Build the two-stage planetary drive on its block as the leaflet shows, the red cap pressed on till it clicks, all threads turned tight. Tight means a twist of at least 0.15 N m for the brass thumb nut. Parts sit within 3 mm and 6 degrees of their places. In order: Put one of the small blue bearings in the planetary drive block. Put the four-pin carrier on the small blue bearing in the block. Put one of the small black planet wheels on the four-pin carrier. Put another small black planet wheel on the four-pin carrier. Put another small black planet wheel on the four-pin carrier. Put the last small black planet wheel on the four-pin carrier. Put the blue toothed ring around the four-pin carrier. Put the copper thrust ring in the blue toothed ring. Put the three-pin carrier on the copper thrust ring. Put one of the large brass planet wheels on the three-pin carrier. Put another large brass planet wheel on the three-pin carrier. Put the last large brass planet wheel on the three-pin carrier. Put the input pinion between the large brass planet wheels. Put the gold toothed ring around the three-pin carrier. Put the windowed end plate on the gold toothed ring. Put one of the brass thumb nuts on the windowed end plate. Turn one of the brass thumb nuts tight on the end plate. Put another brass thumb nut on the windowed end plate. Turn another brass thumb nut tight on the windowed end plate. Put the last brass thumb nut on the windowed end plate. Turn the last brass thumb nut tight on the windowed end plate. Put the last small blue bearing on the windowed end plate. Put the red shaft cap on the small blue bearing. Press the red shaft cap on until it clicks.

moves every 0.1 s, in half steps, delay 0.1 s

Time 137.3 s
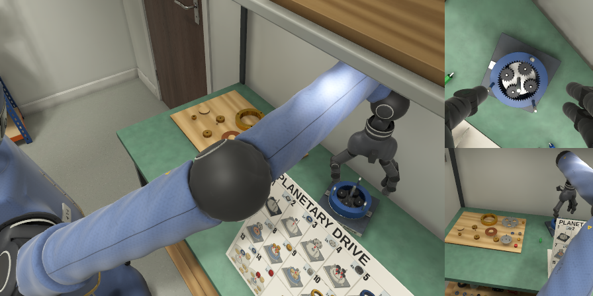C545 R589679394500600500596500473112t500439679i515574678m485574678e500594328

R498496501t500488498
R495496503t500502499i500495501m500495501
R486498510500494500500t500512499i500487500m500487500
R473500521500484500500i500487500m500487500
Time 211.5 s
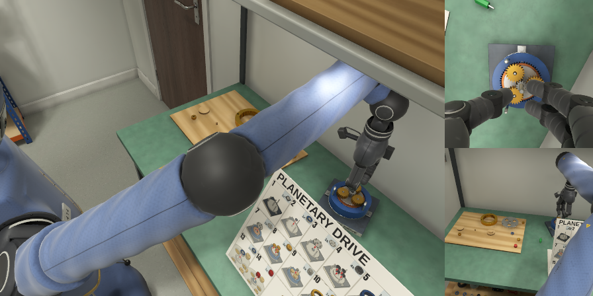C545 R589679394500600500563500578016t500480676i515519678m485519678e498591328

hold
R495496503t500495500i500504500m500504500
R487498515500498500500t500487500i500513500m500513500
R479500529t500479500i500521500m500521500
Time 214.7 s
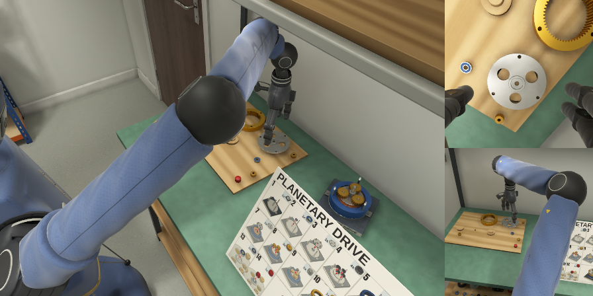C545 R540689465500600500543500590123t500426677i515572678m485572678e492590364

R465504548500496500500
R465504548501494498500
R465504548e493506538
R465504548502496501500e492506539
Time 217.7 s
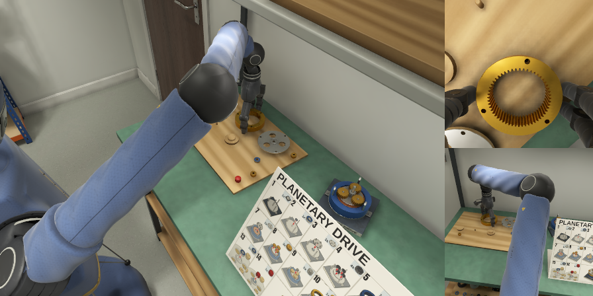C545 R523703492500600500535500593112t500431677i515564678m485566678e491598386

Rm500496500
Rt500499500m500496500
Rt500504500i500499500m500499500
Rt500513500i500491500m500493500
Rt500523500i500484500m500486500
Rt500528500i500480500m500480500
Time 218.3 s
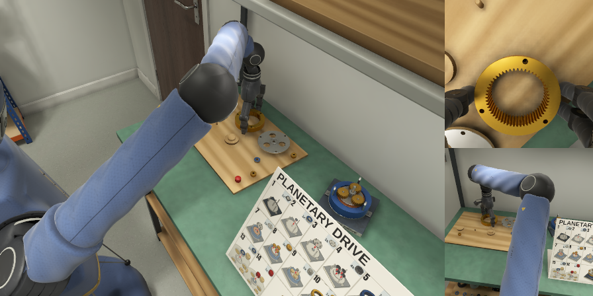C545 R523703492500600500535500593107t500433677i515562678m485562678e491598386

Rm500479500
Rt500527499i500479499m500477499
Rt500527499
hold
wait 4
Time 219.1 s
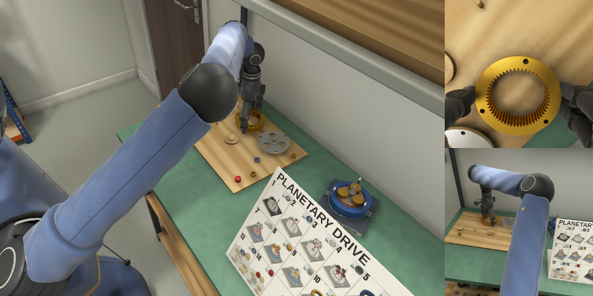C545 R523703492500600500535500593106t500434677i515562678m485562678e491598386

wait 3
R498480499
R502464494
R513456477501496498500
R529460454500494500500
R544466432500492500500e509482450
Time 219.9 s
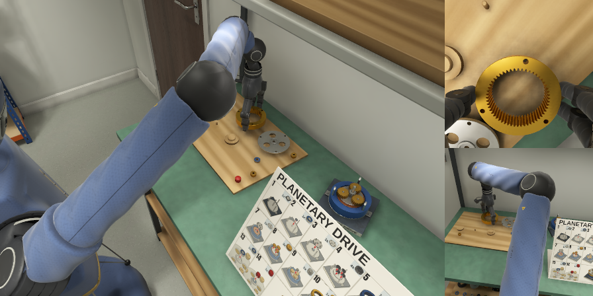C545 R525697488500600500534500594106t500433677i515562678m485562678e490595381

R554472418500492500500e512484441
R558474413500492500500e510484438
R555474414500492500500e509488442
R555474414498492499500e508488446
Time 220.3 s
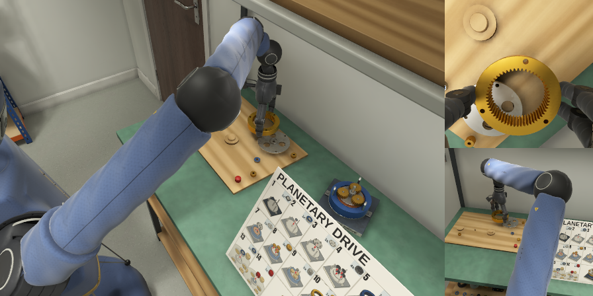C545 R537692471500600500528500596106t500433677i515562678m485562678e492590367

R555474414498490499500e506488447
R557476415498490499500e504490451
R558476413498492499500e502492452
R557474415498492499500e501492456
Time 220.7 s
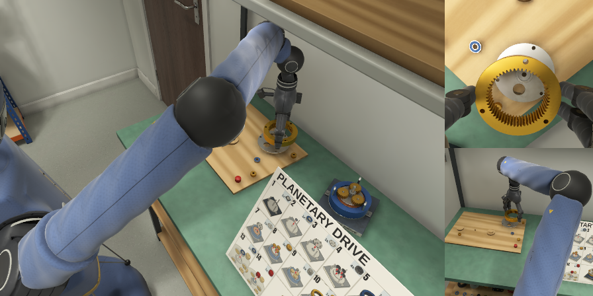C545 R549688453500600500521500598106t500433677i515562678m485562678e493588355

R555474414498490499500e500494458
R555474414498490499500e499494462
R556474412498492499500e498494466
R557474415499492498500e497494468
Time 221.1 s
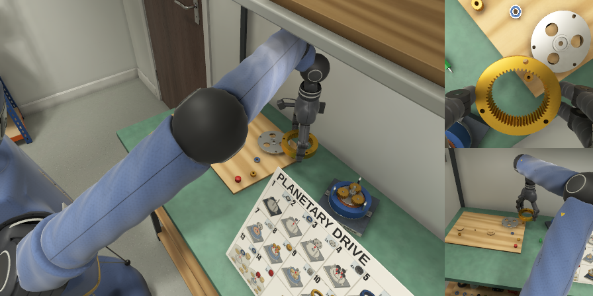C545 R561683435499600500514500599106t500433677i515562678m485562678e492585345

R555474414499492498500e498496472
R555474414498490499500e498498479
R557474415498490499500
R557474415498492499500e510512480
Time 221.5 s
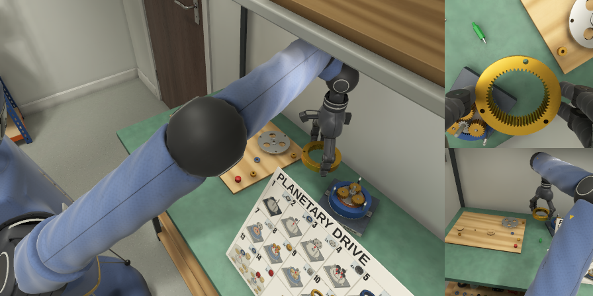C545 R574679417499600500508500600106t500433677i515561678m485562678e491584338

R555474416498492499500e520524477
R552478420498492499500e525530478
R544484432498492499500e525530487
R528500456e520526489
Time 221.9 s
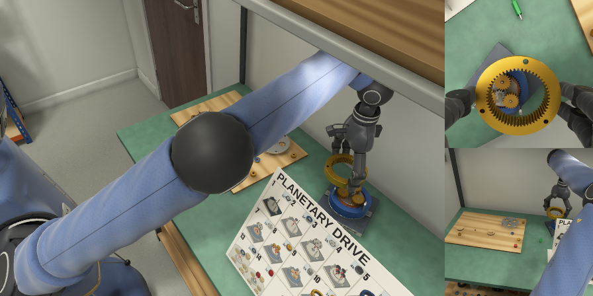C545 R586675399500600501502499600106t500433677i515561678m485562678e495588332

R513514479498498499500e516520495
R502512494e510512501
Re505508506
hold
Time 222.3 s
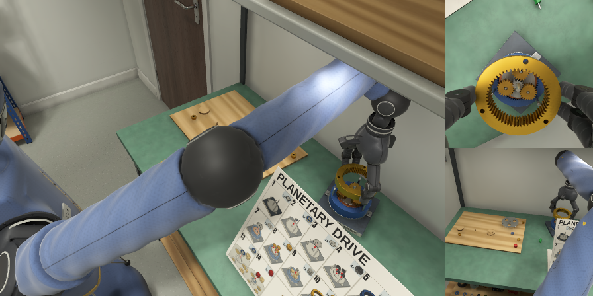C545 R589677395499600500500500600106t500433677i515561678m485562678e497590331

hold
R498502501
R498510501
R496512499
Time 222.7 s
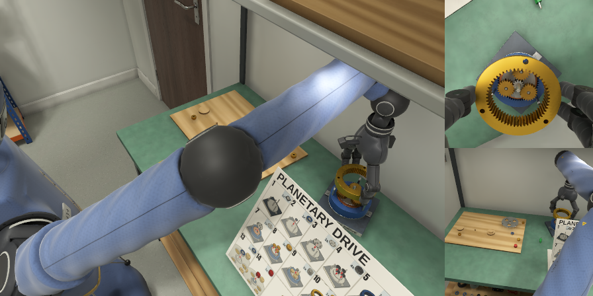C545 R589678395500600500500500600106t500433677i515561678m485562678e497591330

R496510499
hold
R498498501
hold
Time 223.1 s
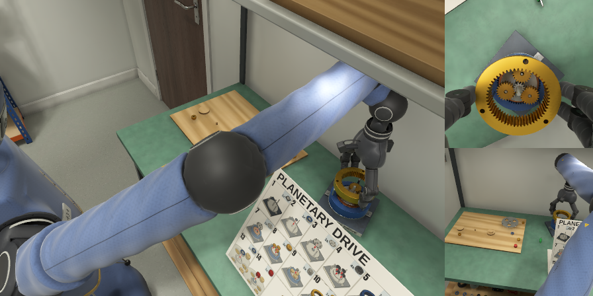C545 R589681395500600500500500600106t500433677i515561678m485562678e498592329

hold
R497500503
R497504503
R498508501
R498506501
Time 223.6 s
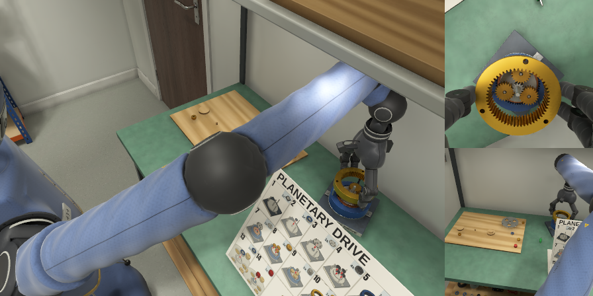C545 R589682395500600500500500600106t500433677i515561678m485562678e499592329

R496502501
hold
hold
hold
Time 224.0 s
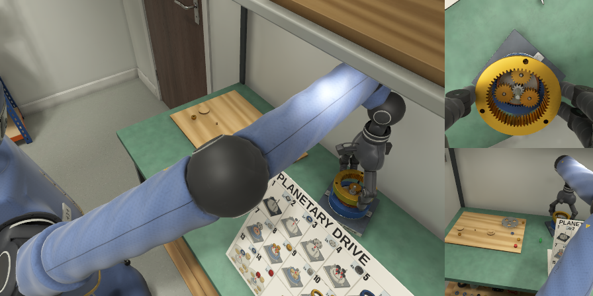C545 R589683395500600500500500600106t500433677i515561678m485562678e499593328

R498502501
R498508501
R498512501
R498510501
hold
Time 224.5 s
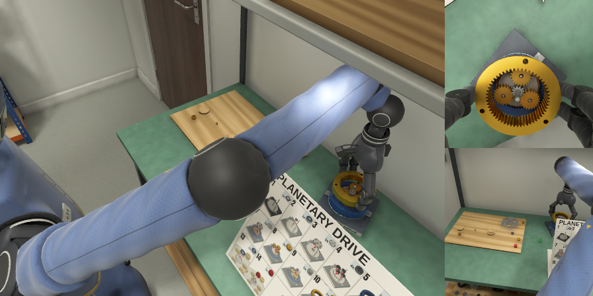C545 R589686395500600500500500600106t500433677i515561678m485562678e500594327

hold
hold
R498498499
R498502499
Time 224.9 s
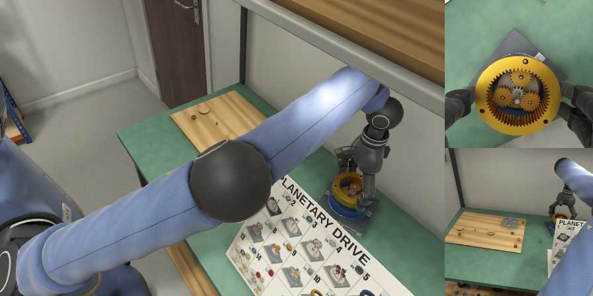C545 R589687395500600500500500600106t500433677i515561678m485562678e500594327

R498504501
R498502501
hold
hold
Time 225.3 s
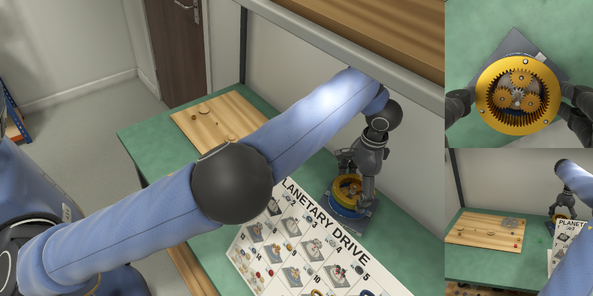C545 R589688395500600500500500600106t500433677i515561678m485562678e501595327

hold
R496502501
R496508501
R498512501
R498510501
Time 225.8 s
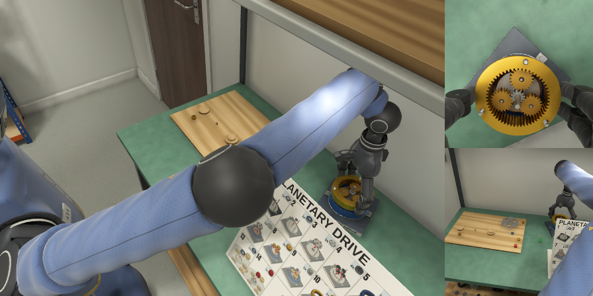C545 R589690395500600500500500600106t500433677i515561678m485562678e501596326

R498504501
hold
R498498501
hold
R498500501t500521500i500485500m500484500
R498498501t500507500i500495500m500494500
Rt500499500i500501500m500501500
R498496499t500498500i500502500m500502500
Rt500497500i500503500m500503500
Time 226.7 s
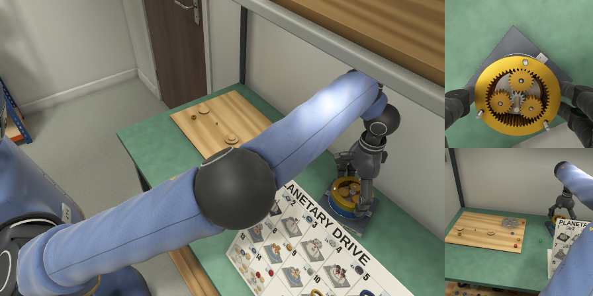C545 R589691395500600500500500600109t500431676i515562678m485563678e502597326

Rt500497500i500504500m500504500
hold
R496496501t500499500i500503500
R496494501t500501500
R498484501t500502500e498498508
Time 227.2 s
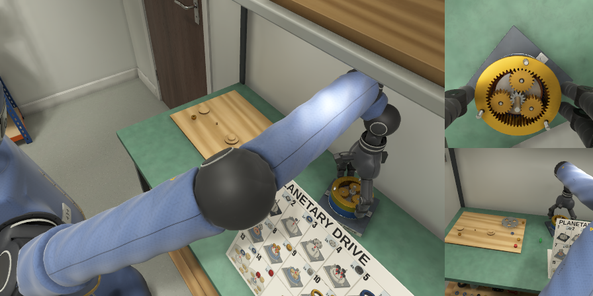C545 R589691395500600500500500600116t500428676i515567678m485567678e502597325

R498472501t500502500e494492513
R496456501e490486520
R496446501
R498448499t500501500
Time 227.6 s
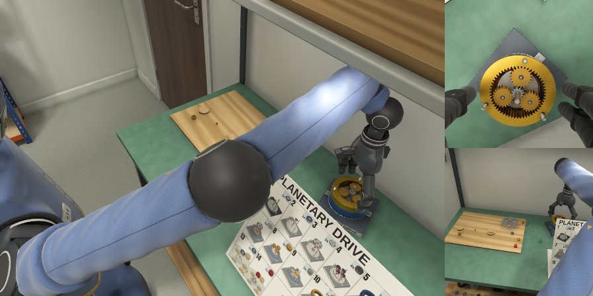C545 R589684395500600500500500600114t500430676i515567678m485567678e499593328

R498462501
R498480501500502500500
hold
hold
